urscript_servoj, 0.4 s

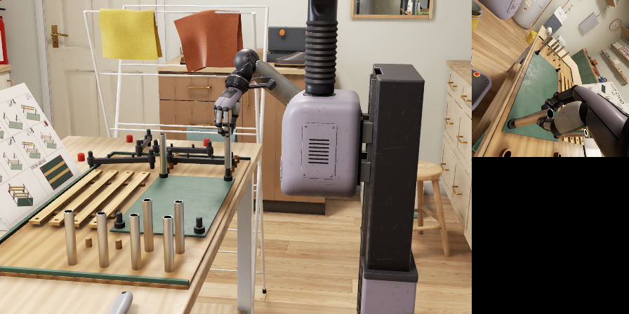R joints 150 116 65 128 -64 -98 -37, 294 -287 153, 4 0 -100, 43 90 2, 11, tips 13 26 104, 20 50 105, 5 51 106, -8 36 47. Torso joints 728. Base. Camera 15 1358 556, 15 -95 -27, -99 -16 0
servoj([2.6130, 2.0273, 1.1287, 2.2354, -1.1245, -1.7117, -0.6405])
rq_move(219)
set_thumb([0.013, 0.026, 0.104])
set_index([0.020, 0.050, 0.105])
set_middle([0.005, 0.051, 0.106])
set_ring([-0.008, 0.036, 0.047])
set_torso([0.728])
set_base([0.000, 0.000, 0.0000])

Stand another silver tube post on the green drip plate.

servoj([2.5863, 2.0708, 1.1030, 2.2554, -1.1659, -1.6918, -0.6765])
rq_move(255)
set_thumb([0.014, 0.037, 0.101])
set_index([0.019, 0.044, 0.103])
set_middle([0.005, 0.045, 0.103])
set_base([0.000, 0.000, -0.0001])
